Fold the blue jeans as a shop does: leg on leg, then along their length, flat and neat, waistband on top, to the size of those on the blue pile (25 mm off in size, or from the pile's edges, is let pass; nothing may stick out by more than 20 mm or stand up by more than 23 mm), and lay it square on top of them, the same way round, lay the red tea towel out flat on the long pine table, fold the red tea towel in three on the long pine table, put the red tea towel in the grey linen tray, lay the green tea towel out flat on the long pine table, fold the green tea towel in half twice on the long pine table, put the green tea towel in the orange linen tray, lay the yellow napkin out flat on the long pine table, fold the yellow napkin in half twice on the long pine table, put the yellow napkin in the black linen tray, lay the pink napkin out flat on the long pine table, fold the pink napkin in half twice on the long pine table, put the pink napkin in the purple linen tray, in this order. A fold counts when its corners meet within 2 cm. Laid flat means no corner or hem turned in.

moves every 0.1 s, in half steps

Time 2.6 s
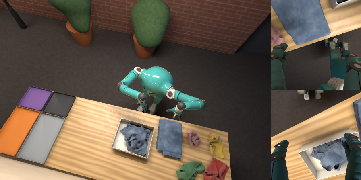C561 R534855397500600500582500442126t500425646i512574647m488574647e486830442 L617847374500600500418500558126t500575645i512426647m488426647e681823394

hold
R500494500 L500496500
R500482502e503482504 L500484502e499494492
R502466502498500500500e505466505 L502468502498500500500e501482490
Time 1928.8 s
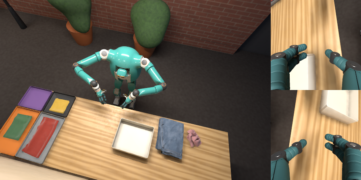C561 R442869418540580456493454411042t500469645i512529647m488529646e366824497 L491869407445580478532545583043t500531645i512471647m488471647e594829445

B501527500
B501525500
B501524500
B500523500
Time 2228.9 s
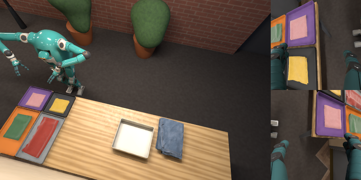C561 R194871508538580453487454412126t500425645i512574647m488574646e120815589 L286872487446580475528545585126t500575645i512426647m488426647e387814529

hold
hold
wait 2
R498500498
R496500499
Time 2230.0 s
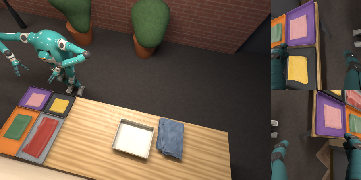C561 R193871508538580453487454412126t500425645i512574647m488574646e120815589 L287872487446580475528545585126t500575645i512426647m488426647e387814529

E565488
E597482
E619478
E625476
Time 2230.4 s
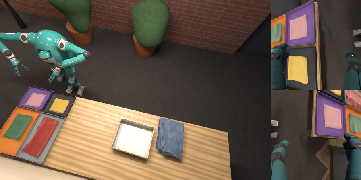C561 R193871508538580453487454412126t500425645i512574647m488574646e120815589 L287872487446580475528545585126t500575645i512426647m488426647e387814529

E614478
E587484
hold
hold
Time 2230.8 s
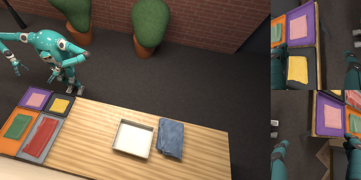C561 R193871508538580453487454412126t500425645i512574647m488574646e120815589 L287872487446580475528545585126t500575645i512426647m488426647e387814529

hold
hold
hold
hold
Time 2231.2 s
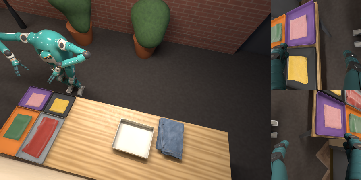C561 R193871508538580453487454412126t500425645i512574647m488574646e120815589 L287872487446580475528545585126t500575645i512426647m488426647e387814529

hold
hold
hold
hold
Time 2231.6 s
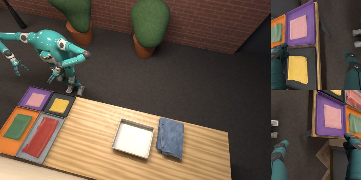C561 R193871508538580453487454412126t500425645i512574647m488574646e120815589 L287872487446580475528545585126t500575645i512426647m488426647e387814529

done
